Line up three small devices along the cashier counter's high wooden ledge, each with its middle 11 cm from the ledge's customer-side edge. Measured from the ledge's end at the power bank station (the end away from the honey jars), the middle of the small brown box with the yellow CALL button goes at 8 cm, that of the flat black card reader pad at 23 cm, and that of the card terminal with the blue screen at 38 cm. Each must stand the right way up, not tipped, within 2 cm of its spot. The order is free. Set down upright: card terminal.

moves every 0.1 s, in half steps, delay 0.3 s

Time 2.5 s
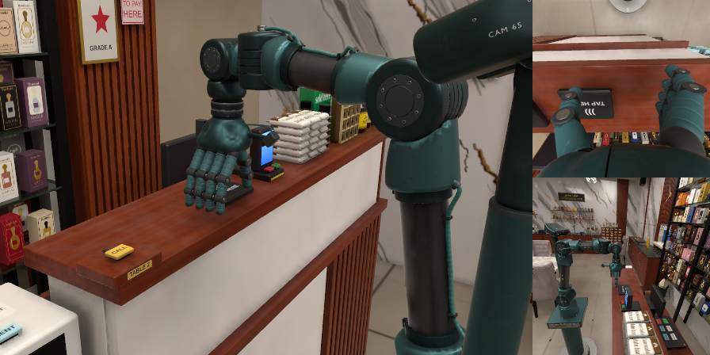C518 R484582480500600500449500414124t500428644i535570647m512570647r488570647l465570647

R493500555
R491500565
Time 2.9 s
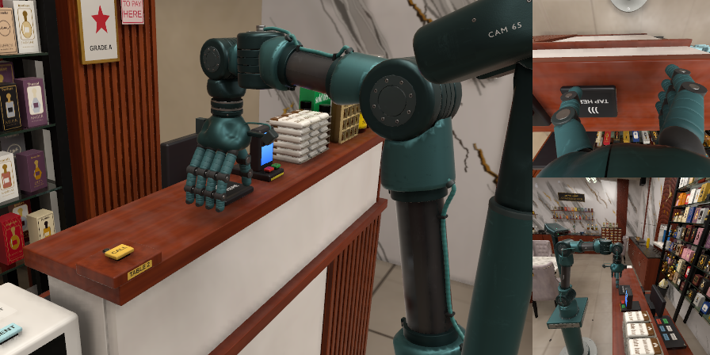C518 R483581487500600500449500414124t500428644i535570647m512570647r488570647l465570647

R498500518
hold
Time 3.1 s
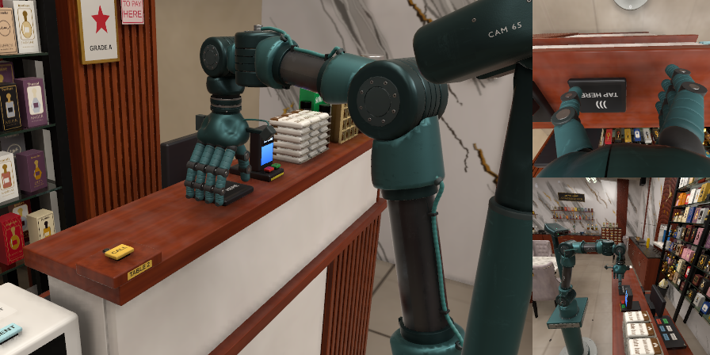C518 R482582493500600500449500414124t500428644i535570647m512570647r488570647l465570647

hold
R501500498
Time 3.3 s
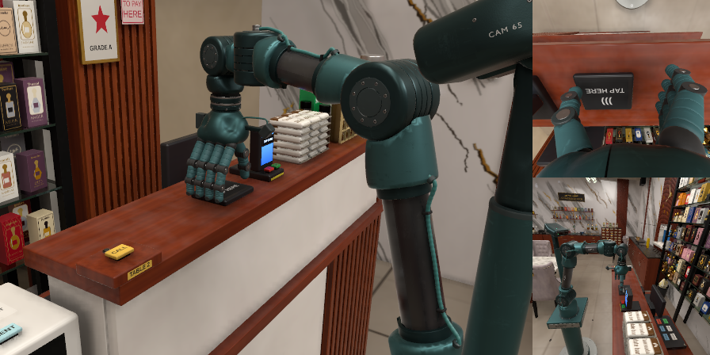C518 R482581495500600500449500414124t500428644i535570647m512570647r488570647l465570647

hold
R501500504
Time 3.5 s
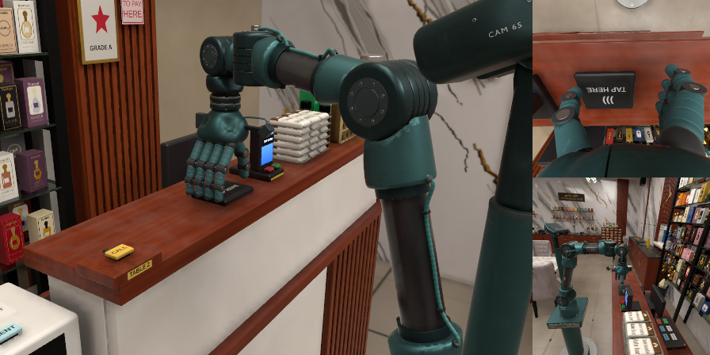C518 R482582495500600500449500414124t500428644i535570647m512570647r488570647l465570647

R500500513
R497500525
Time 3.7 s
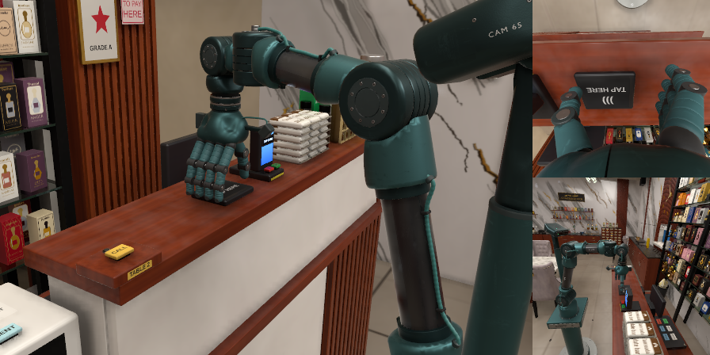C518 R482582495500600500449500414124t500428644i535570647m512570647r488570647l465570647

R495500537
R494500538
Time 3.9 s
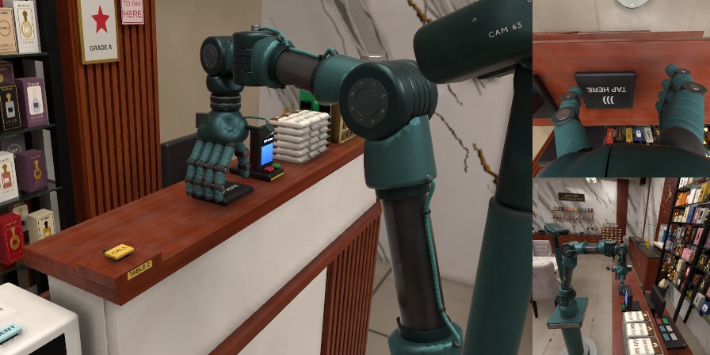C518 R482582496500600500449500414124t500428644i535570647m512570647r488570647l465570647

R495502530
R499500515
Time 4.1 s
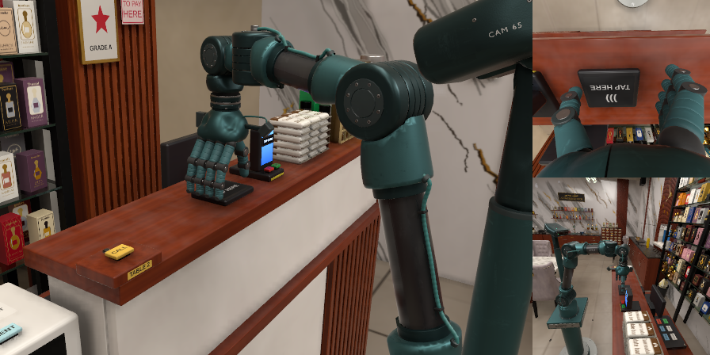C518 R481582500500600500449500414124t500428644i535570647m512570647r488570647l465570647

R500500506
hold
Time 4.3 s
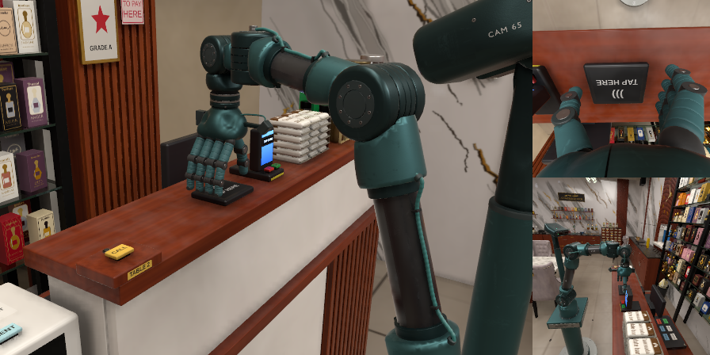C518 R481582503500600500449500414124t500428644i535570647m512570647r488570647l465570647

hold
hold
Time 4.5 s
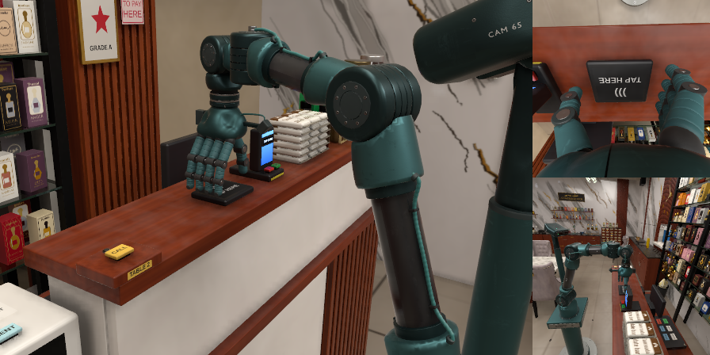C518 R481582504500600500449500414124t500428644i535570647m512570647r488570647l465570647

R497510501
R494518504
R494528504
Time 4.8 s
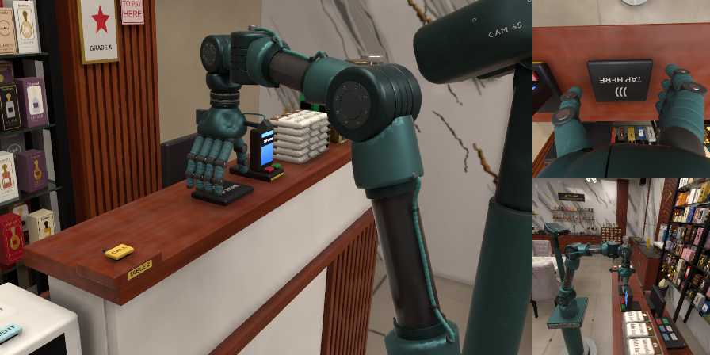C518 R481582504500600500449500414124t500428644i535570647m512570647r488570647l465570647

R495532502
R497528501
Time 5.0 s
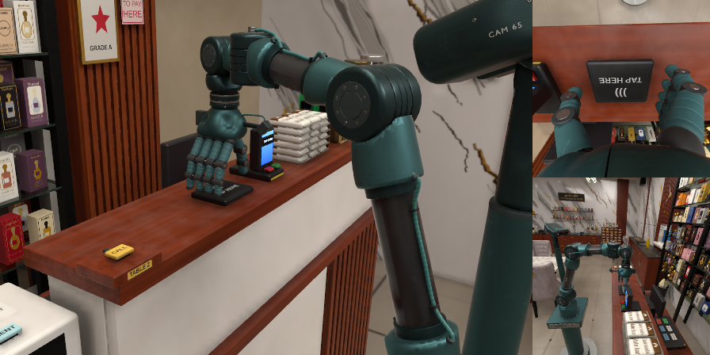C518 R480583504500600500449500414124t500428644i535570647m512570647r488570647l465570647

R499518502
R500508500
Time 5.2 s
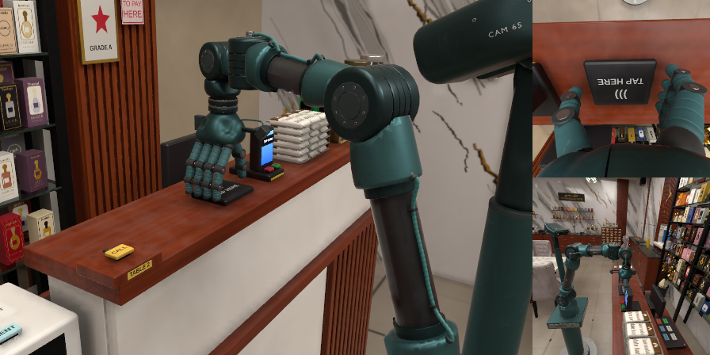C518 R480587505500600500449500414124t500428644i535570647m512570647r488570647l465570647

hold
R500500500
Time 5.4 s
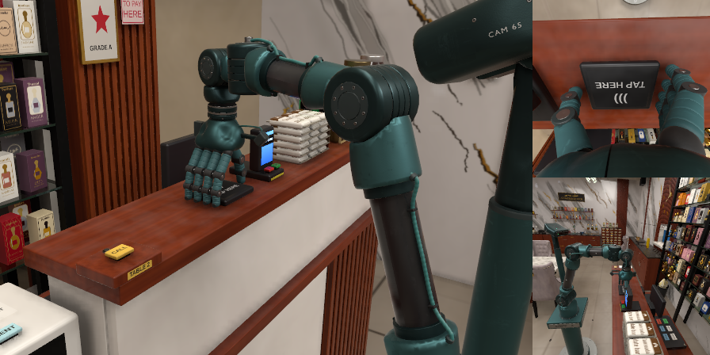C518 R480588505500600500449500414124t500428644i535570647m512570647r488570647l465570647

hold
hold
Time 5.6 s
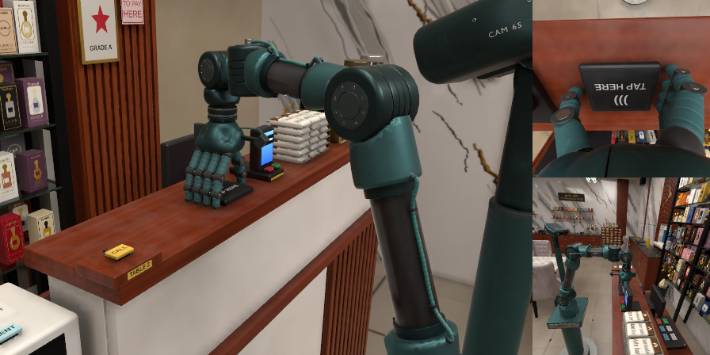C518 R480589505500600500449500414124t500428644i535570647m512570647r488570647l465570647

Rt500504500i500497500m500497500r500497500l500497500
Rt500508500i500493500m500493500r500493500l500493500
Rt500511500i500490500m500490500r500490500l500490500
Rt500508500i500497500m500497500r500497500l500497500
Rt500507502i500498501m500499501r500499501l500499501
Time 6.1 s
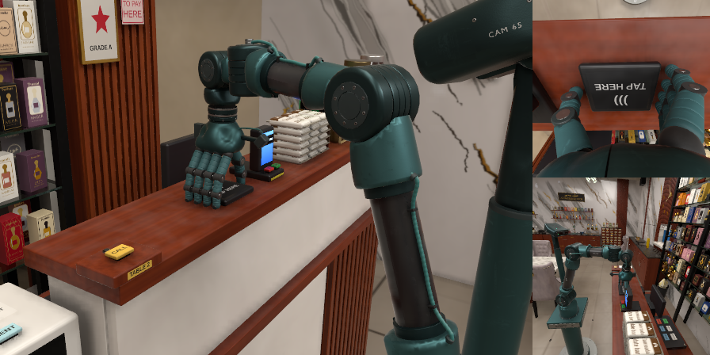C518 R480589505500600500449500414120t500430644i535568647m512568647r488568647l465568647

Rt500516503i500495501m500495501r500495501l500495501
Rt500523503i500491502m500490502r500491502l500491502
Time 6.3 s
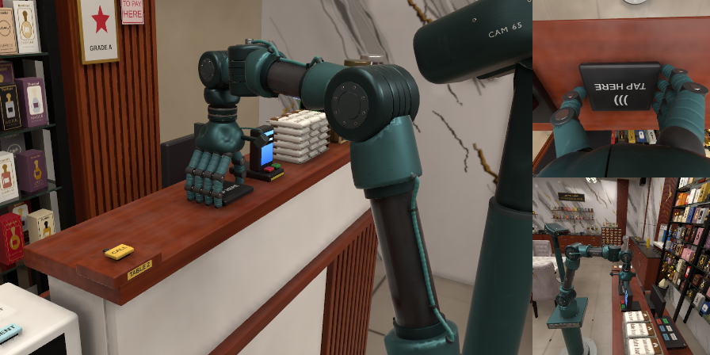C518 R480589505500600500449500414108t500436644i535562647m512562647r488562647l465562647

Ri500491501
R498496499t500523501i500489501m500489501r500490501l500490501
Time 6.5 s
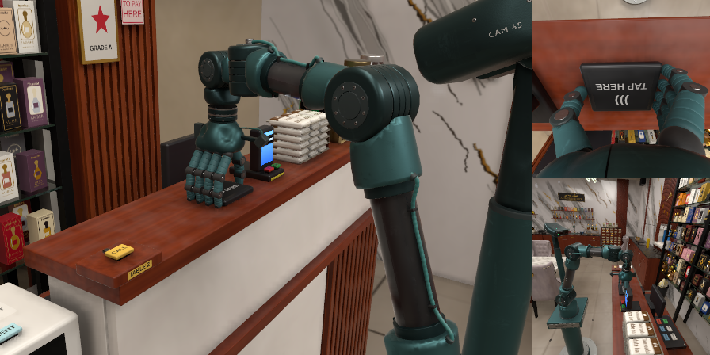C518 R480589505500600500449500414107t500437645i535562647m512563647r488563647l465562647

R499484497
R491476488
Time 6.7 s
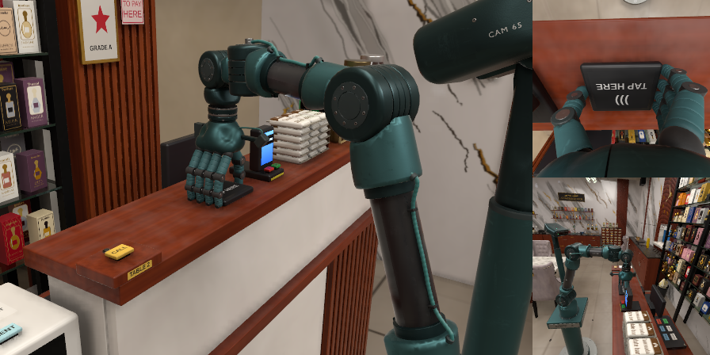C518 R480589505500600500449500414105t500438646i535562647m512562647r488562647l465562647

R480476473
R462482452
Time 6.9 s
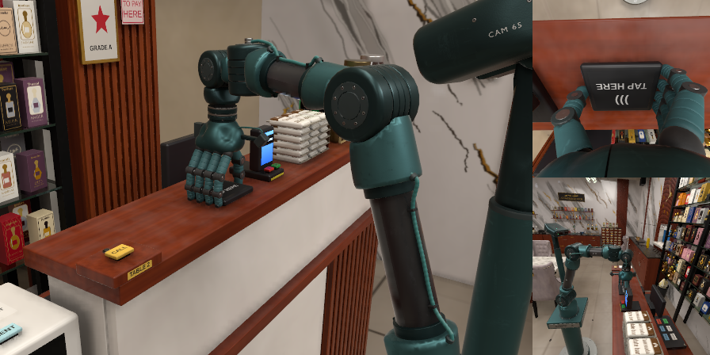C518 R480588505500600500449500414104t500438646i535561647m512561647r488561647l465561647

R445490429
R432496413
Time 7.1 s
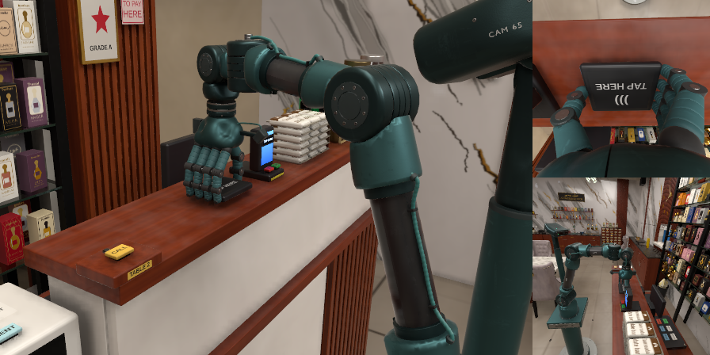C518 R478585502500600500449500414104t500438645i535561647m512561647r488561647l465561647

R425500407
R433506416
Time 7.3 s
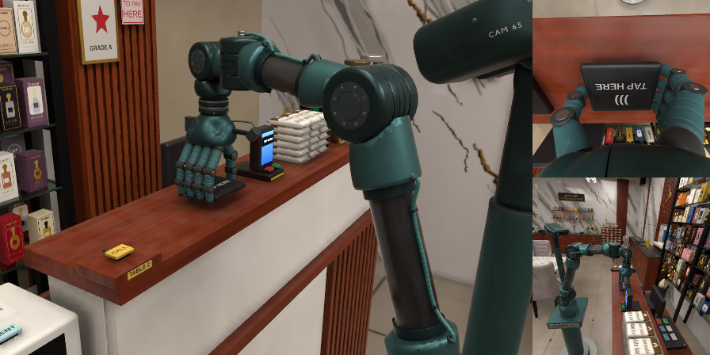C518 R473584496500600500449500414104t500438645i535561647m512561647r488561647l465561647

R445514429
R460520451
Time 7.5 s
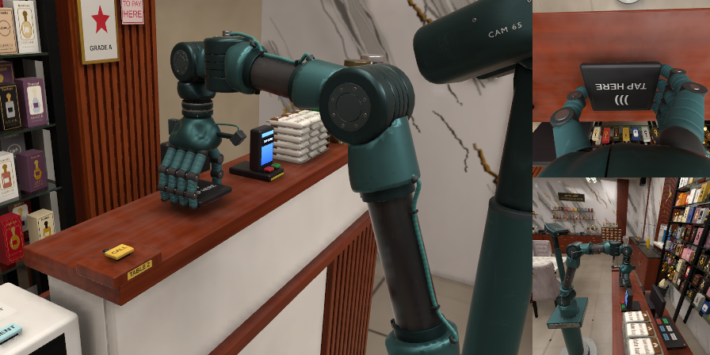C518 R465584486500600500449500414104t500438645i535561647m512561647r488561647l465561647

R476520472
R490516488
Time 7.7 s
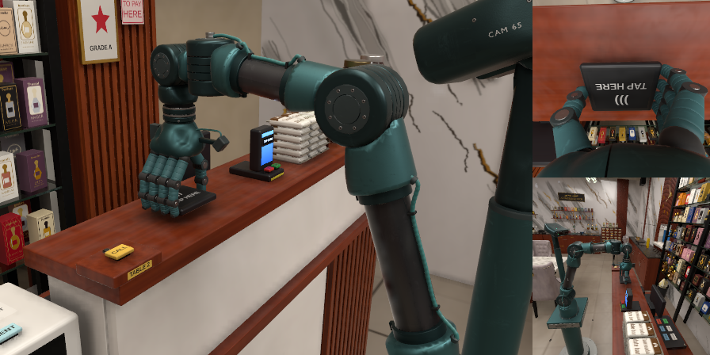C518 R460585480500600500448501414104t500438645i535561647m512561647r488561647l465561647

R498508495
R500504500
